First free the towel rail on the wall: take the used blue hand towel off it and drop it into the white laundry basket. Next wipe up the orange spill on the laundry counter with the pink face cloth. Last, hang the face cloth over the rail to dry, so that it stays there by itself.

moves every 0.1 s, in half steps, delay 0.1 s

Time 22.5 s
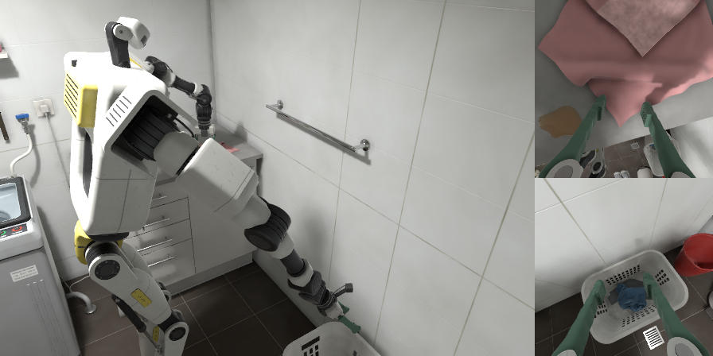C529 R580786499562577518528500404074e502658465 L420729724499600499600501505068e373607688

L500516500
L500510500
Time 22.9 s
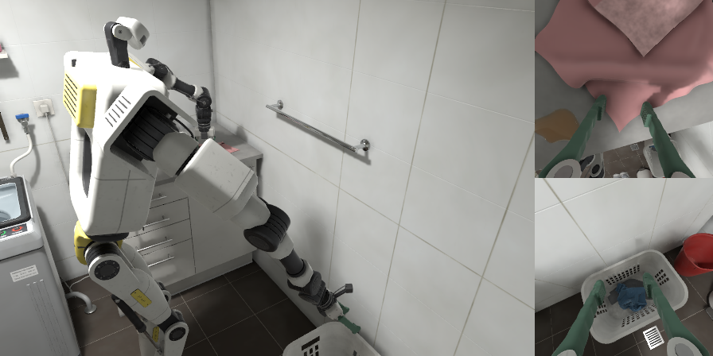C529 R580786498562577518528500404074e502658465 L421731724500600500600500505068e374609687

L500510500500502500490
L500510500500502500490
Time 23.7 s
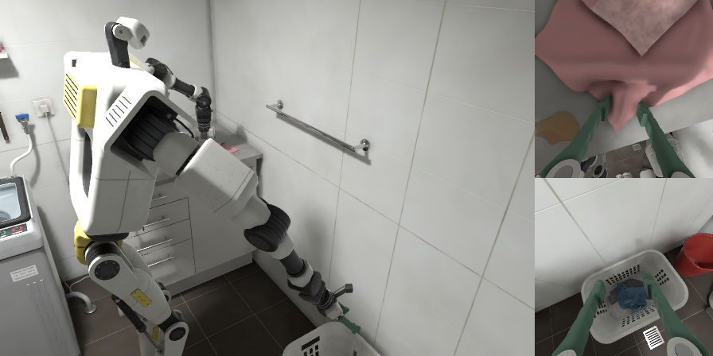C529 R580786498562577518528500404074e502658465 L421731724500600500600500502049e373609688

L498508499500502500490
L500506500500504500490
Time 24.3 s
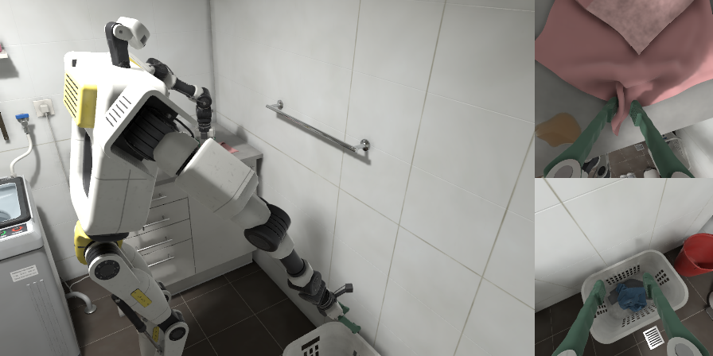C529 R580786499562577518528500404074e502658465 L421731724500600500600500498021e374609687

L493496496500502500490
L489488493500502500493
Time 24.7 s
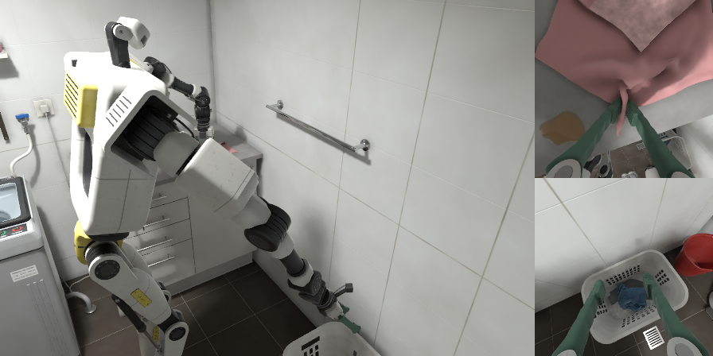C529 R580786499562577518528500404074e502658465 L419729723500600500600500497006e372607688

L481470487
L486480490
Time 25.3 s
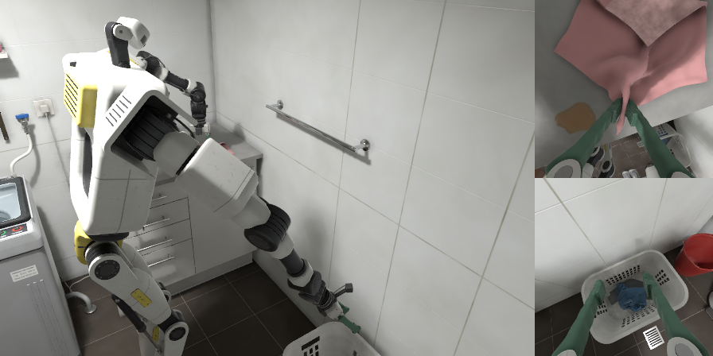C529 R580786499562577518528500404074e502658465 L415723721500600499600500498005e365601690

hold
L498502499502502501500
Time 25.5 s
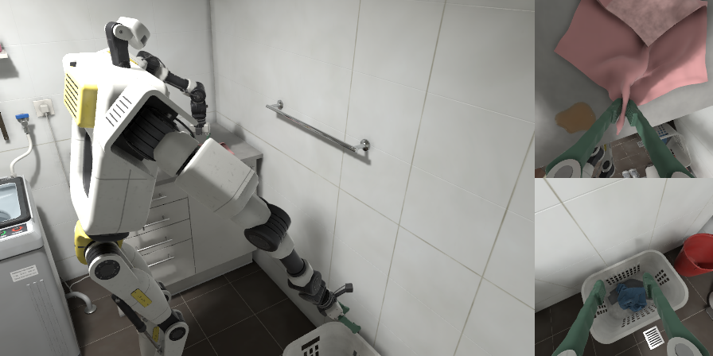C529 R580786499562577518528500404074e502658465 L415723721500600499600500498005e365601690

L490506499502510501500
L479510501502518499500
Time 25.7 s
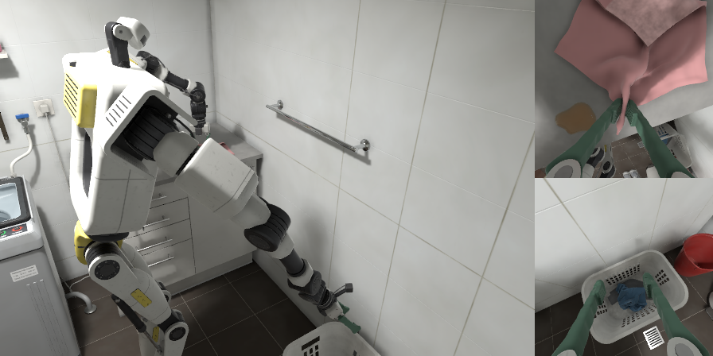C529 R580786499562577518528500404074e502658465 L415724721500600500600500496005e365601690

L468514502503528497500
L462516502503536497500e458510503
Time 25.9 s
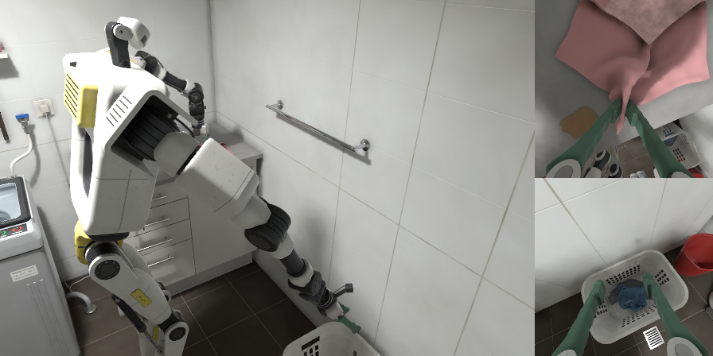C529 R580786499562577518528500404074e502658465 L412725721500600501599500488005e362601690

L460516504502538499500e456508501
L460518504505538497500
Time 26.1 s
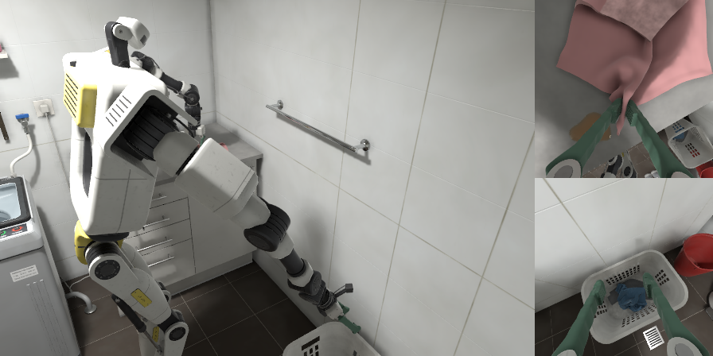C529 R580786499562577518528500404074e502658465 L408727721502600502597499474005e358602691

L455520496505538497500
L452518485502536499500e442508499
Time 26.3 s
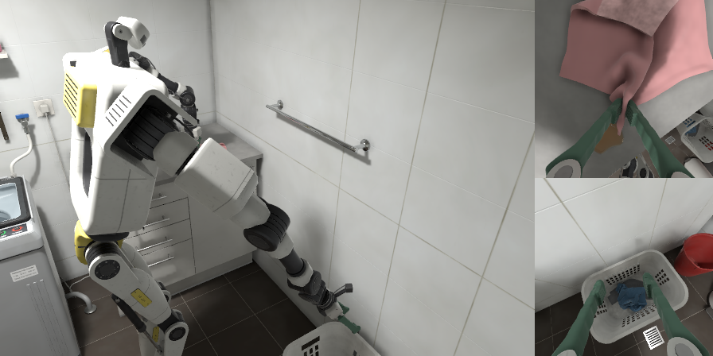C529 R580786499562577518528500404074e501658466 L403729721503600504592499460004e354602691

L458514464502536499500
L468510444502536501500
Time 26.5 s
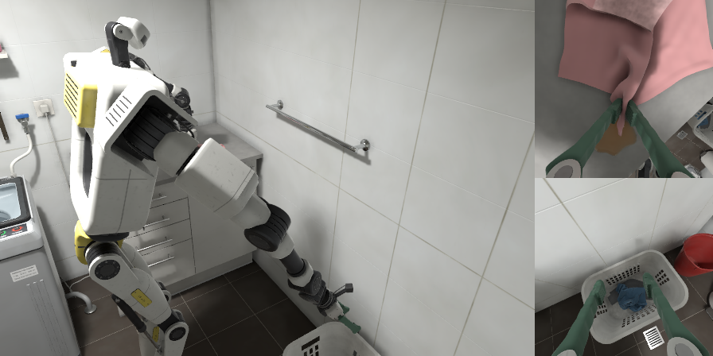C529 R580786499562577518528500404074e502658465 L398731719504600504586499448004e348603691

L487504424499536502500e468504496
L500506415497534505500e485510496
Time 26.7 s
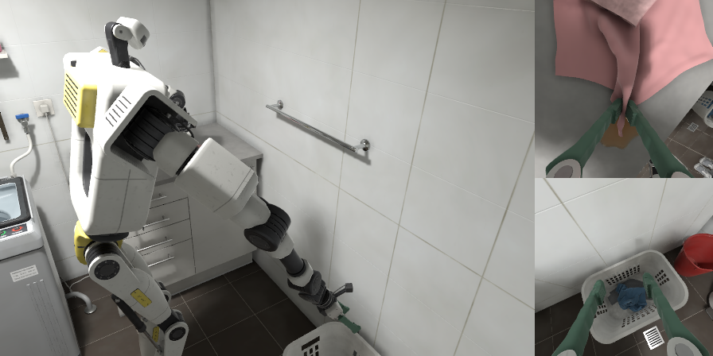C529 R580786499562576518528500404074e502658465 L395731712504600505578500437004e342603690

L497506427497532505500e496504499
L485506448495528505500
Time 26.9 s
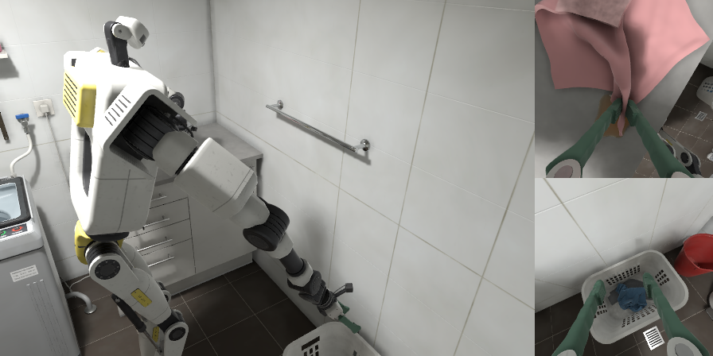C529 R580786499562577518528500404074e501658466 L396731703503600504569501428004e340604690

L458504487494522507500
L434504523494514509500
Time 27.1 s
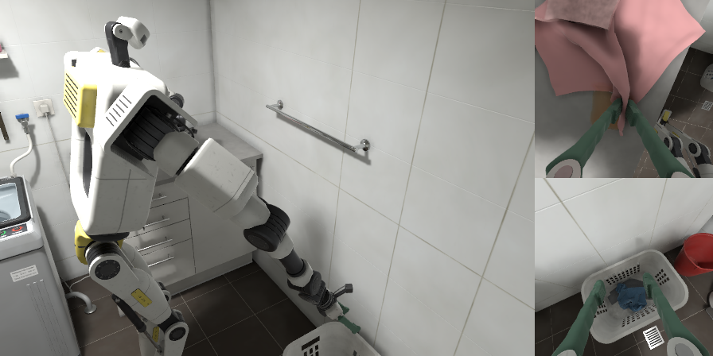C529 R580786499562577518528500404074e501659466 L394731699502600502562501421004e339603690

L423504541494510509500
L427504538494510509500
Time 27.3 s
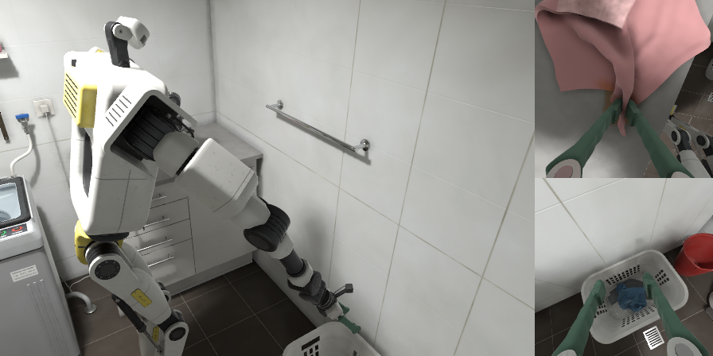C529 R580786498562577518528500404074e501658466 L386731702499600500558501418004e336603689

L452504500496506507500
L478504459495502509500
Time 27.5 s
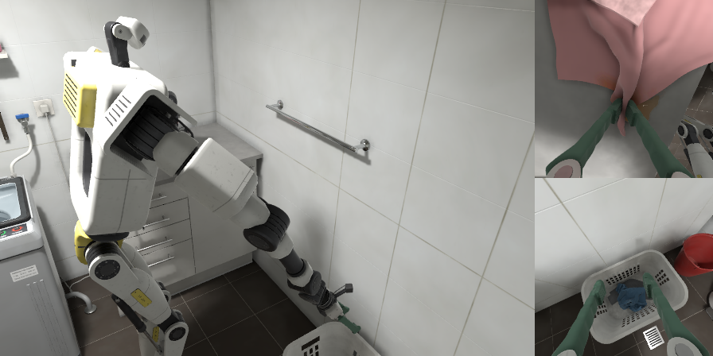C529 R580786498562577518528500404074e501658466 L379731706497600498555500416004e332602689

L497504427495502509500
L506504417494500509500
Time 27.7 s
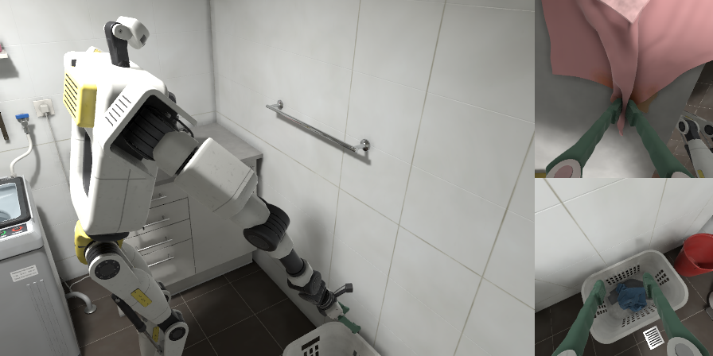C529 R580786499562577518528500404074e501658466 L378731700494600497554501416004e331602689

L495504434494500509500
L477504463494500509500
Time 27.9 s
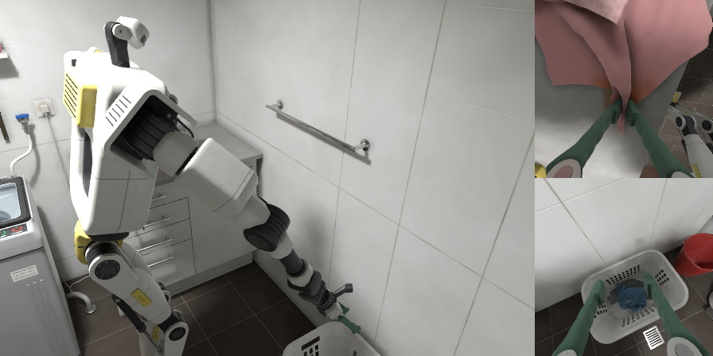C529 R580786499562577518528500404074e501658466 L379731691491600495554501416004e332603689

L450504501494500509500
L430504531494498509500
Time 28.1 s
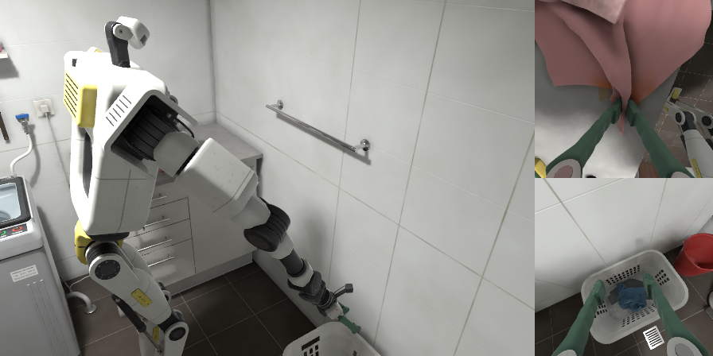C529 R580786499562577518528500404074e501658466 L376731688489599494554501416004e332603689

L423504539494498509500
L432504529495500509500
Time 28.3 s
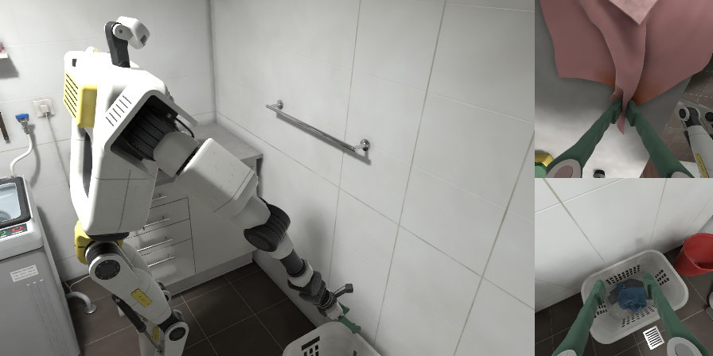C529 R580786498562577518528500404074e501658466 L368731692486599491554500416004e329603688

L459504489495500511500
L486504444495498511500
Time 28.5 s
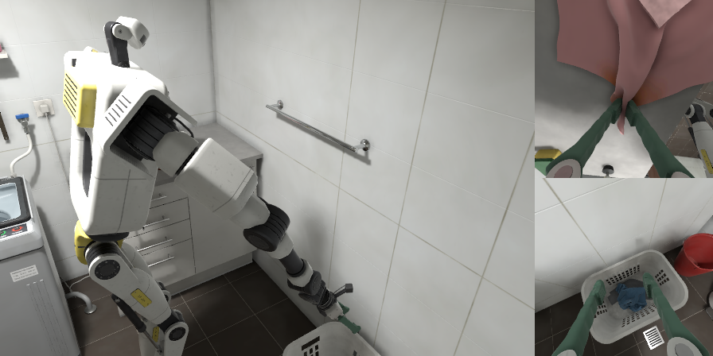C529 R580786498562577518528500404074e501658466 L362731694484598490554500416004e326603687

L504504418495500509500
L505504414494500509500
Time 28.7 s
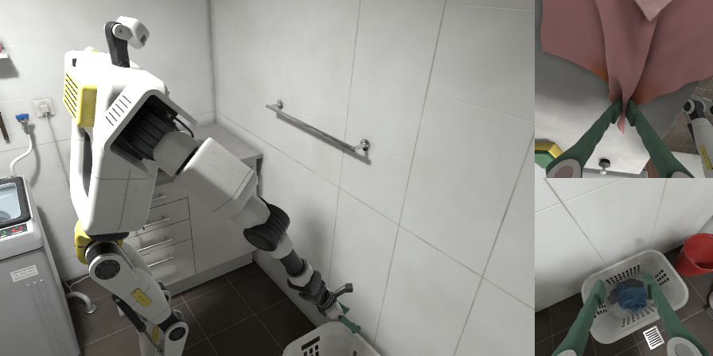C529 R580786499562577518528500404074e501658466 L361731687480597488554501416004e326603687

L487504442494500509500
L464504480494498509500
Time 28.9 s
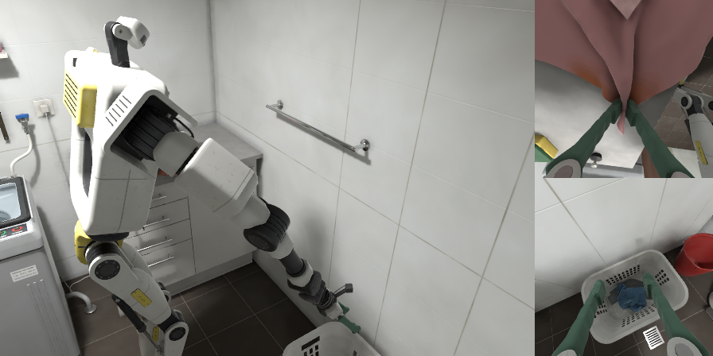C529 R580786499562577518528500404074e501658466 L362731679478597487554501416004e327604688

L439504512493498511500
L425504533493500511500
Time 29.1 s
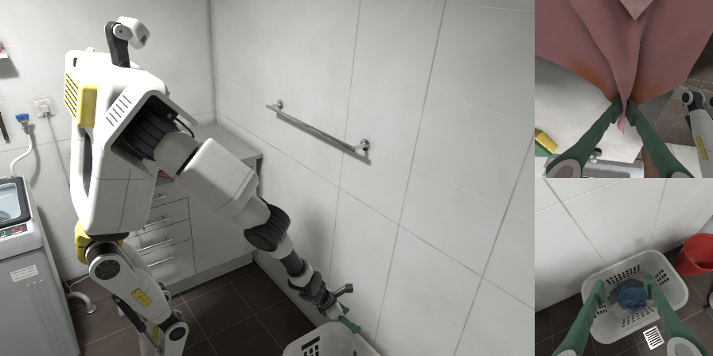C529 R580786499562577518528500404074e501658466 L357731678475596485554500416004e327604688

L429504539495500509500
L444504530496498507500
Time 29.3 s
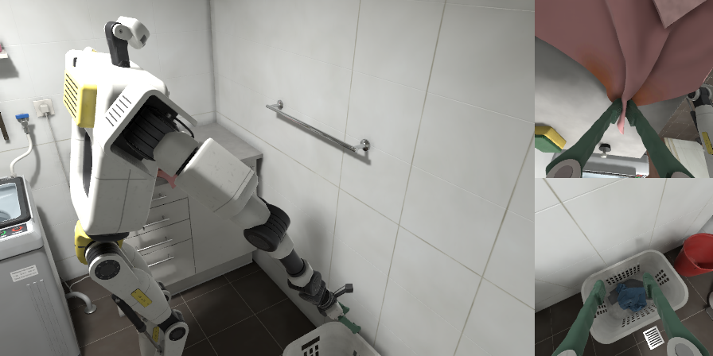C529 R580786498562577518528500404074e501658466 L349731682472594482554500416004e324604687

L468504518
hold
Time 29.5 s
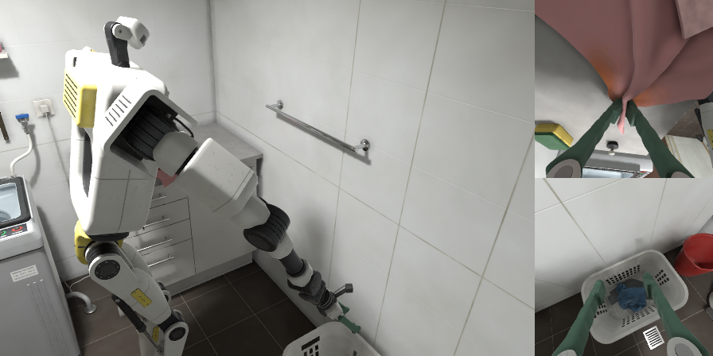C529 R580786498562577518528500404074e501658466 L345730684471594481554500416004e322603686

hold
hold
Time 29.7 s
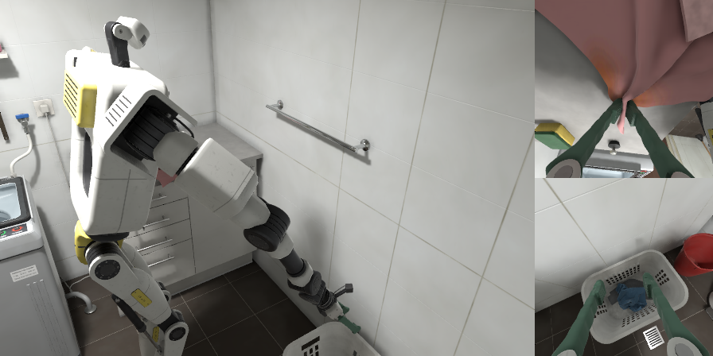C529 R580786499562577518528500404074e501658466 L344730685471594481554500416004e321603686

hold
L497506503
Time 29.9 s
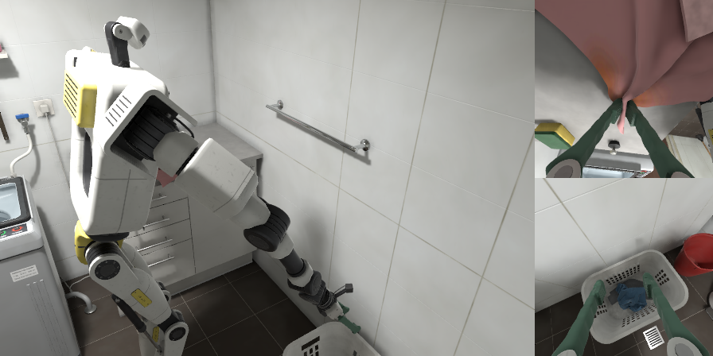C529 R580786499562577518528500404074e501658466 L344730685471594481554500416004e321603686

L499502504502500501500
L507492504502500499500
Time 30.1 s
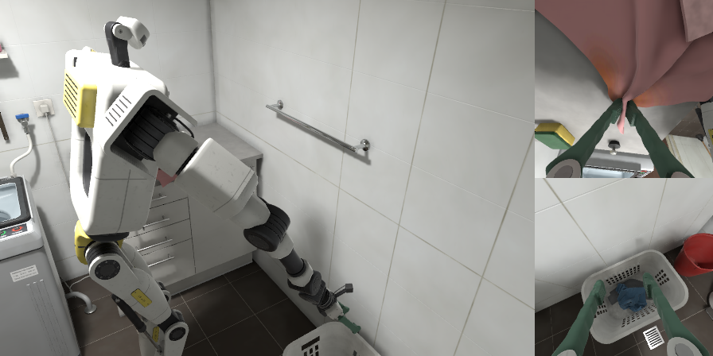C529 R580786499562577518528500404074e501658466 L344730685471594481554500416004e321603686

L521476508504498493500
L539456510507498489500
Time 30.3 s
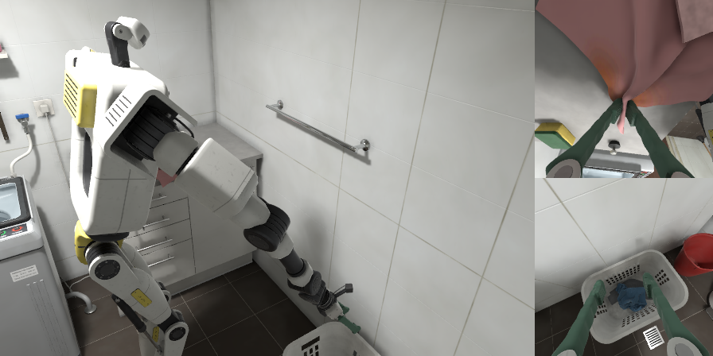C529 R580786499562577518528500404074e501658466 L345729685472594482554500416004e320603686

L553438510510500486500
L565424513511500482500
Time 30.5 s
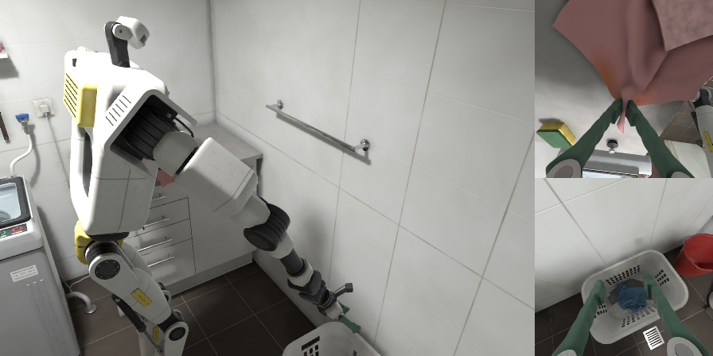C529 R580786499562577518528500404074e501658466 L350723686477596485554500416004e317601685

L571416515512500480500
L572414517514500479500
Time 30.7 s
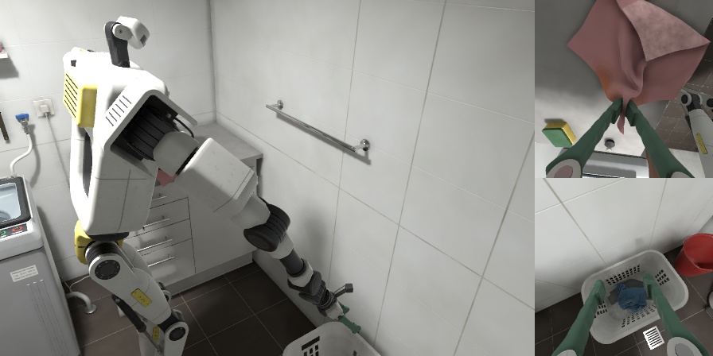C529 R580786499562577518528500404074e501658466 L358715688484598490554500416004e313599683

L574416516514500479500
L575416512512500480500
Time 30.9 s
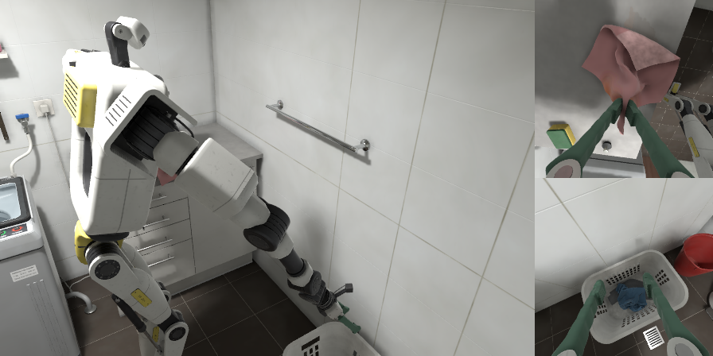C529 R580786499562577518528500404074e501658466 L365705690492600496554501416004e309597682

L578418504512500480500
L579424492512500480500
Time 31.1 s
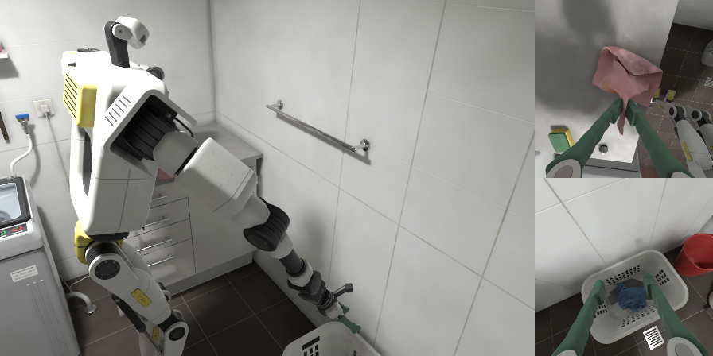C529 R580786499562577518528500404074e501658466 L374696691499600500555501416004e308596681

L580430480511502482500
L583434469511502482500
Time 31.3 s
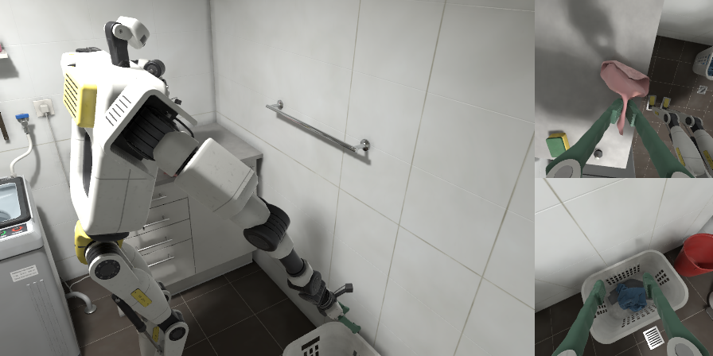C529 R580786499562577518528500404074e501658466 L382688690507600505555501416004e308595681

L585438461510500484500
L586440457509500484500e548476521
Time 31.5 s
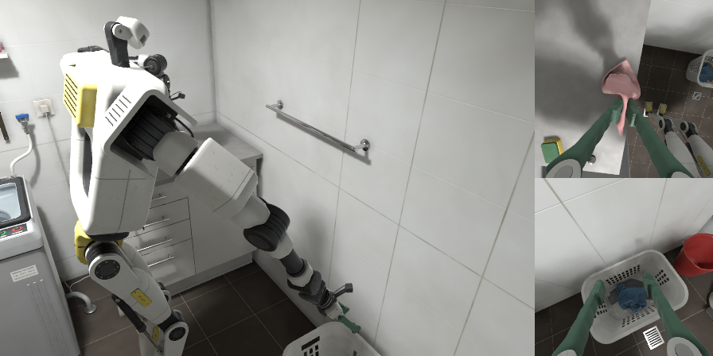C529 R580786499562577518528500404074e501658466 L391680686513599510554501416004e310594682

L587440455509500484500
L592434452511500482500
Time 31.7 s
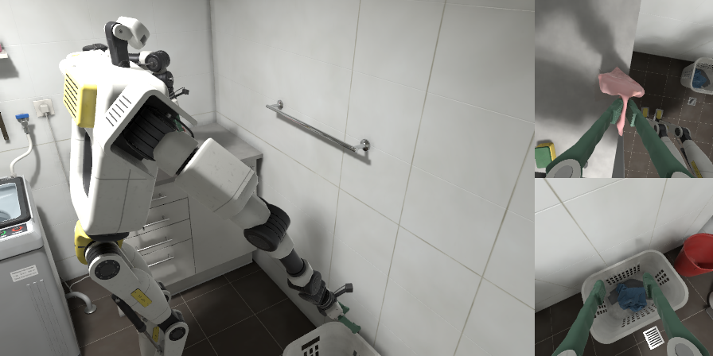C529 R580786499562577518528500404074e502658465 L400675682518597513555501416004e315592684

L587436453511502482500e574456518
L585440455509502484500e575442512
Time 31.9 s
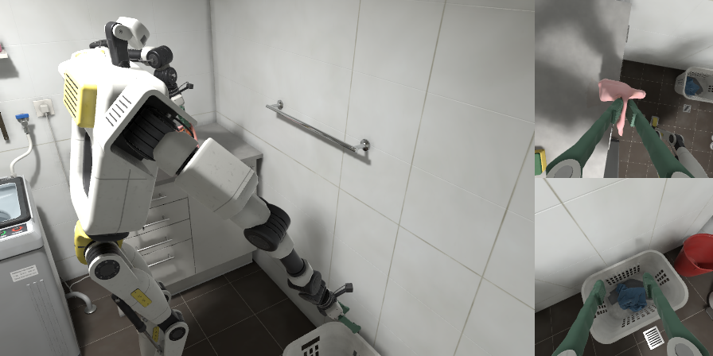C529 R580786499562577518528500404074e502658465 L410667676525595517555501416004e323588687

L586438457509500482500e579424505
L585436461511500482500e580410497
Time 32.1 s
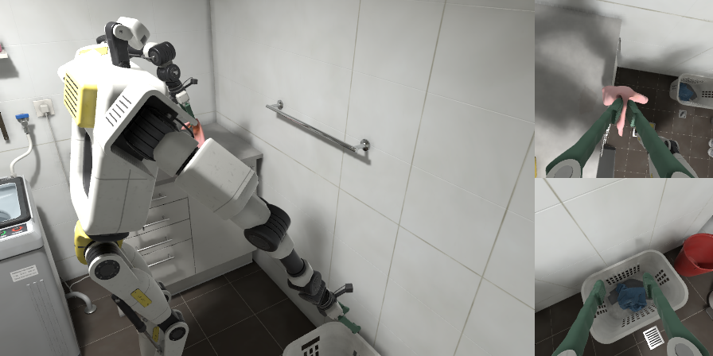C529 R580786499562577518528500404074e502658465 L420660671531593521554501416004e332582688

L584434467511502482500e575404483
Re503496505 L585428475511500482500e566416478
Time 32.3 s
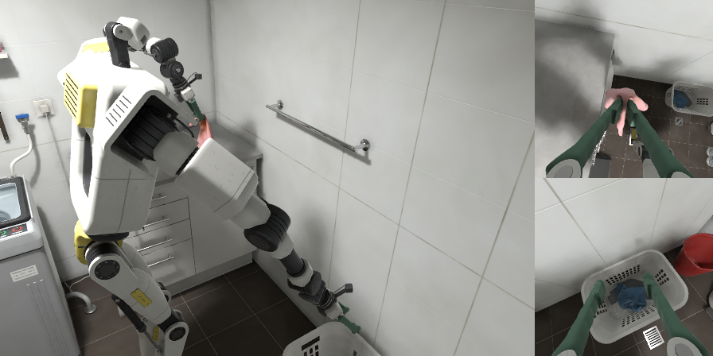C529 R580786499562577518528500404074e502658465 L429653667537590525554501416004e341572688

L585426486512500480500e557436480
L583426493512500478500
